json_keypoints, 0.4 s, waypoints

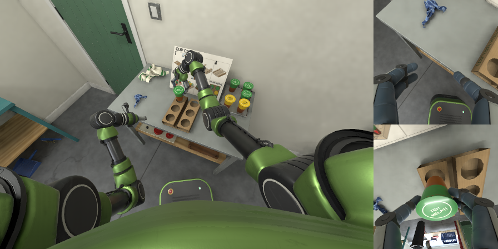R 726 -24 918, -16 13 -98, -61 -79 0, 54, tips 0 -36 145, 12 32 146, -12 38 147. L 527 252 900, 50 3 -87, 5 -100 0, 69, tips 0 44 144, 12 -43 145, -12 -42 145. Base. Head -6 60. Camera 101 -6 1536, 50 -5 -87, -10 -99 0
{"right": {"points": [745.6, -39.5, 1035.8, 748.4, 5.1, 918.4, 703.5, -53.6, 918.4], "thumb": [0.0, -36.1, 144.8], "index": [11.5, 31.7, 145.9], "middle": [-11.5, 38.1, 146.6]}, "left": {"points": [467.0, 249.2, 1004.0, 529.1, 207.9, 899.9, 524.7, 296.9, 900.1], "thumb": [0.0, 43.7, 144.2], "index": [11.5, -42.5, 145.3], "middle": [-11.5, -42.5, 145.3]}, "base": [0.0, 0.0, 0.000], "head": [-0.104, 1.046]}

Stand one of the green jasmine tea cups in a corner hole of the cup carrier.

{"right": {"points": [758.4, -49.2, 1006.1, 748.7, -5.8, 890.8, 712.9, -52.6, 891.2], "thumb": [0.0, -20.5, 141.8], "index": [11.5, 24.7, 144.9], "middle": [-11.5, 21.1, 143.6]}, "left": {"points": [466.4, 248.6, 1003.6, 528.4, 207.1, 899.5, 524.0, 296.6, 899.8], "thumb": [0.0, 43.8, 144.1], "index": [11.5, -42.3, 145.3], "middle": [-11.5, -42.8, 145.3]}, "base": [0.2, 0.1, 0.000], "head": [-0.119, 1.029]}
